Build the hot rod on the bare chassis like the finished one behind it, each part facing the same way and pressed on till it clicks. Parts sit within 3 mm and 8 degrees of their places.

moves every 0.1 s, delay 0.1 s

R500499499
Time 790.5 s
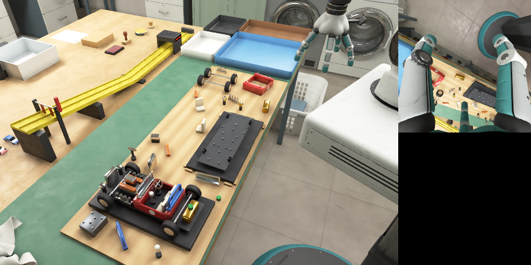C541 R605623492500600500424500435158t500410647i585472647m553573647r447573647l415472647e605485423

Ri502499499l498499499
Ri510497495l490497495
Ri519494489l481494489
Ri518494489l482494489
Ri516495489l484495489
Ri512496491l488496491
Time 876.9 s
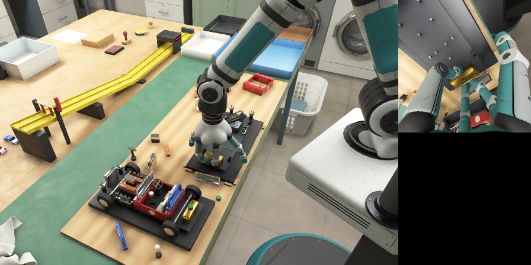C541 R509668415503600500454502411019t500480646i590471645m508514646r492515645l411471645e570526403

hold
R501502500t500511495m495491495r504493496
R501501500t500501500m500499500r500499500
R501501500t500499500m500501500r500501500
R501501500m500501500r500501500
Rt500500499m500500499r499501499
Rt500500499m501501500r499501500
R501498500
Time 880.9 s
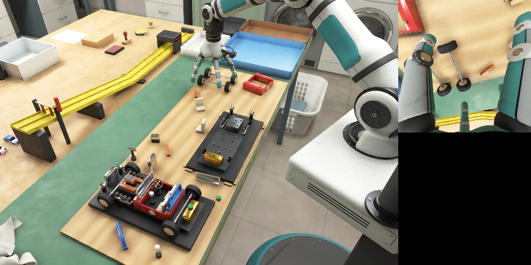C541 R512662530501600500401501513158t500410647i613463629m553573647r447573646l387463629e566556455

R501517499
R501516499
R501513499
R501508499
R501504500
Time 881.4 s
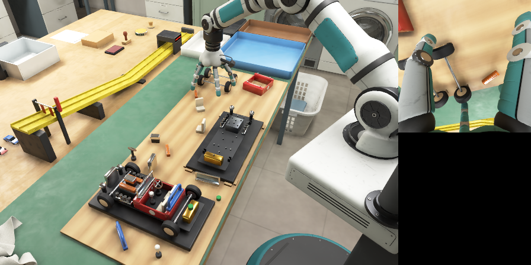C541 R512671529501600500401501513158t500410647i613463629m553573647r447573646l387463629e565560456

R501501500
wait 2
Rt500504500m498497500r502497500
Rt500507500m496494500r504494500
Rt500510500m494492500r506492500
Rt500504500m499500500r501499500
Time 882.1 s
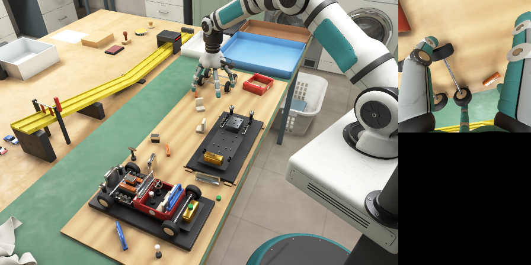C541 R512672529501600500401501513150t500416647i613463629m549567647r451567647l387463629e564561457

Rt500505501i498501502m498498501r503496501l501501501
Rt500509502i494502505m496494502r506491503l504502504
Rt500512503m493490503r508488504l507502506
Ri494502505
Rt500513502i494502505m495493501r508486503l506502505
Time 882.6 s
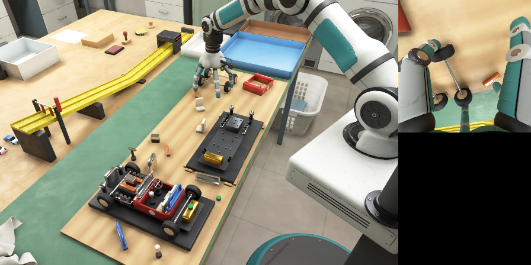C541 R512672529501600500401501513142t500419648i608465633m544560649r452568647l392465634e564561457

Ri494502505r508485502l506502505
R501500499i494502504l506502505
Ri494502504
Ri493502504r507484503
R501496499i493502504
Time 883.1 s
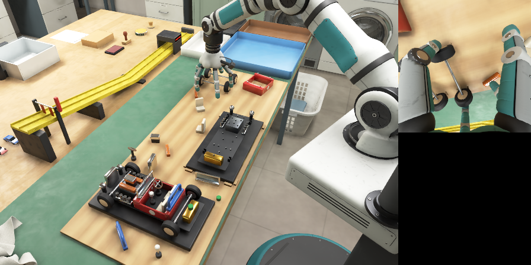C541 R512672529501600500401501513138t500421648i598468641m540555650r453569646l400467640e564561457

R501490499i493502504r507483503
R501481499i494502503
R501473498
R503466493
R506463484
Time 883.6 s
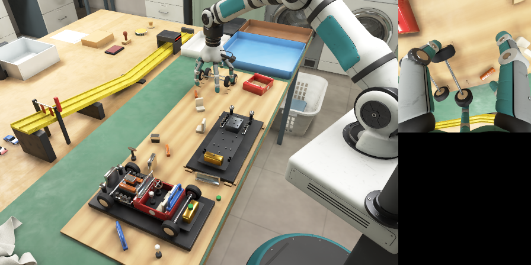C541 R512661528500600500401501513138t500420648i590471645m540555650r453568646l400468640e566555453

R510466471
R514475457
R515485448
R515494444
R516499444
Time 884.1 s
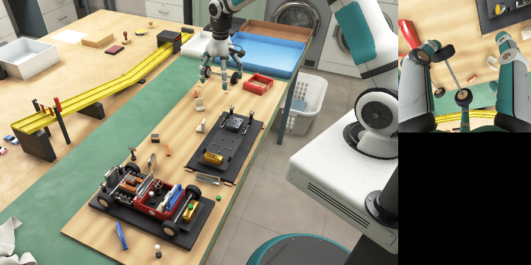C541 R518650508500600500401500513137t500420648i590471645m540555650r453568646l400468640e573539440

R517500445
R517499445
R517499444
R517499444
R517499445i499500500r506483503
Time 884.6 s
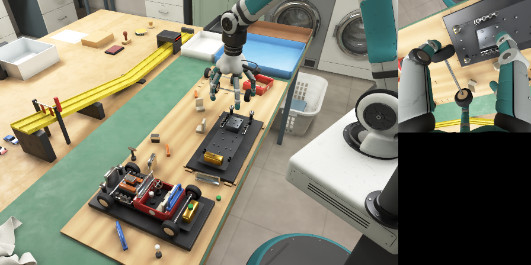C541 R528651475500600500401500513137t500420648i590471645m540555650r453568646l400468640e584524419

R513506456
R508519474
R504527490
R502527498
R501520500
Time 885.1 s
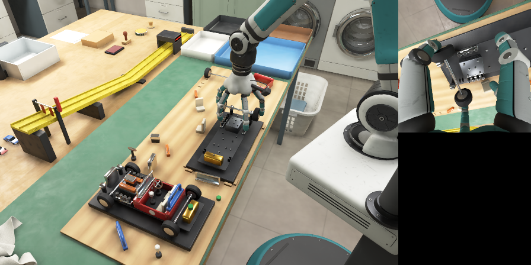C541 R531661462501600500401501513138t500420648i589471645m540555650r452568646l400468640e584523416

R501511500
R502504500
R502501499
hold
hold
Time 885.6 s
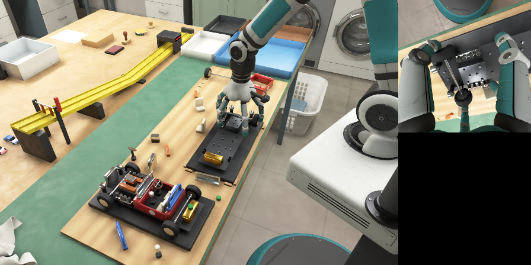C541 R531664461501600500401501513138t500420648i589471645m540555650r452568646l400468640e582524418

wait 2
R502501500
R502504500
R502507500
R502509500
R502507500
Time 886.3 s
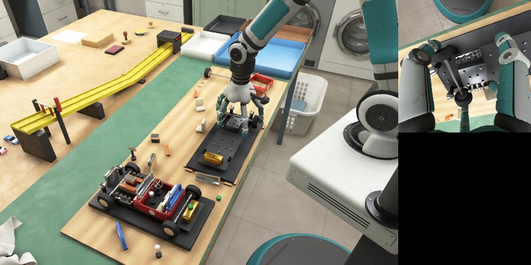C541 R531667461501600500401501513138t500420648i589471645m540555650r452568646l400468640e580526420

R502504500
hold
Rt500511502r507482504
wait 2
R501499500
hold
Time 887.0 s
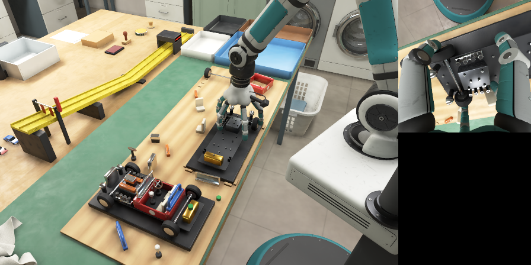C541 R531668462501600500401501513138t500420648i589471645m540555650r452567647l400468640e579526420

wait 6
Rt500508501r505488502
Rt500502500r502497501
R502501499t500499500r500501500
Rm501501500
Rr499500500
Rt500499500m501502500
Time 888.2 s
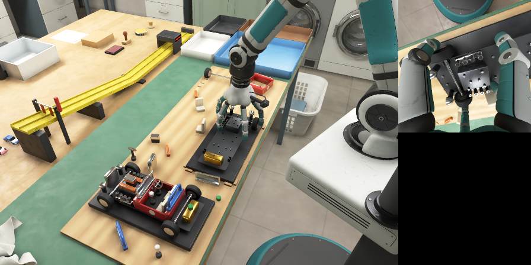C541 R531668461501600500401501513140t500418647i589471645m540555650r451569646l400468640e579526420

Rt500496501i502500499m503504501r498502501l499500499
Rr497502501
Rt500498500i503499499m503504500r498502501l498499499
Ri510497495m505507498r499500500l494498495
Rt500500499i509497495r501499500
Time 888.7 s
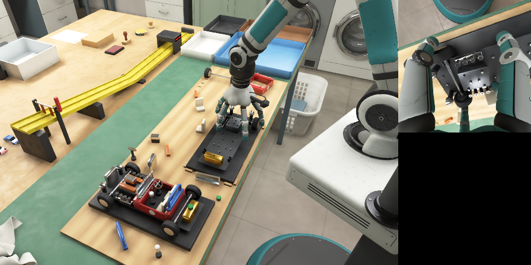C541 R532669461501600500401501513151t500415648i593470643m545561650r448572647l398467638e579526420

Ri507497496
hold
Rm501501500l499500500
Rl500500501
R501497500t500498500i502500499m501502500r499501500l499500500
R501491500t500497500i507498495m503504499r498502500l497499497
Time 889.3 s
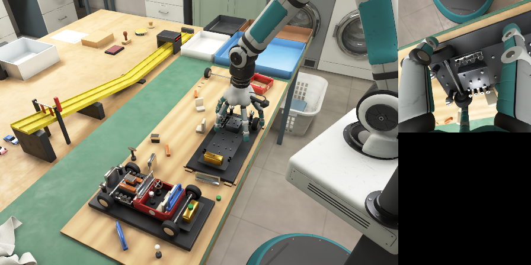C541 R532669461501600500401501513154t500414647i601467639m548566649r449571647l393465635e579526420

R502482500t500497500i509497493m503505499l495498496
R502473503t500498500i508497493m503504499
R500469512i506498495m502503499
R496478533l496499496
R493490552i502500498m501501499
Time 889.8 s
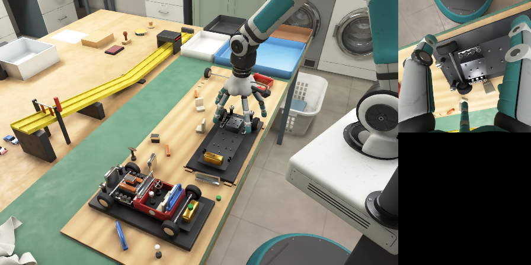C541 R531657465500600500401500513158t500410647i611464630m552572647r447573647l391464633e584523418

R493498561i501500499l496499496
R493499561l496499496
R493500561i503499497l496499496
R493500562
R493500562
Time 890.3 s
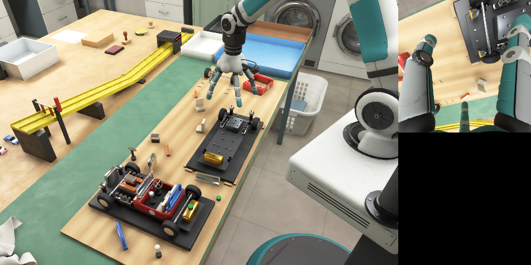C541 R526656498501600499401501513158t500410647i611464631m553573647r447573647l391465633e577534436

R493499561
R492499561
R493499560
R494499556
R495500549
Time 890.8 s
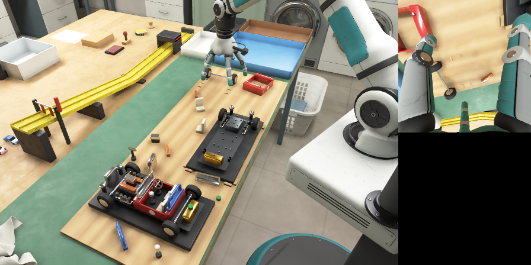C541 R521656531501600499401501513158t500410647i611464631m553573647r447573647l392465633e571553455

R497506535
R498512521
R500511509
R501507502
hold
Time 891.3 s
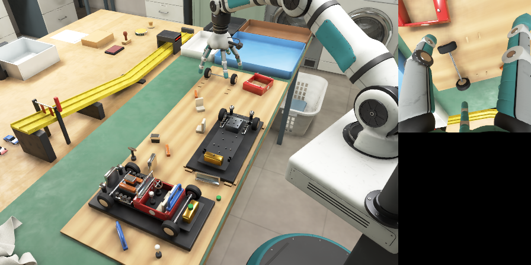C541 R520660545501600499401501513158t500410647i611464631m553573647r447573647l392465633e569565462

hold
R500499499
hold
hold
hold
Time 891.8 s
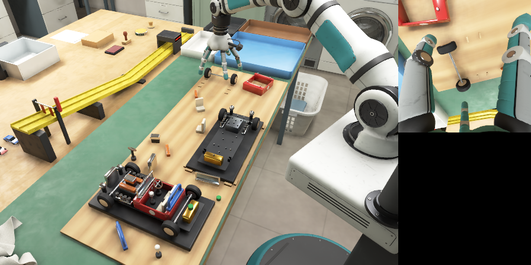C541 R520661545501600500401501513158t500410647i611464631m553573647r447573647l392465633e569564462

hold
R500505500
R500512500
R500518500
R501518500
R501515499
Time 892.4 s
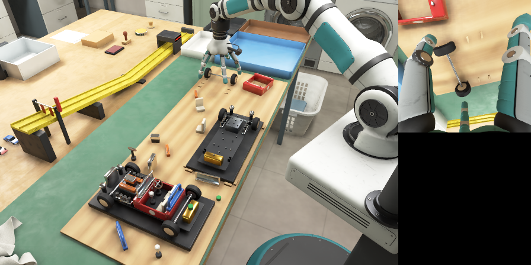C541 R519667545501600500401501513158t500410647i611464631m553573647r447573647l392465633e568567463

R501512499
R501508499
R501504500
hold
hold
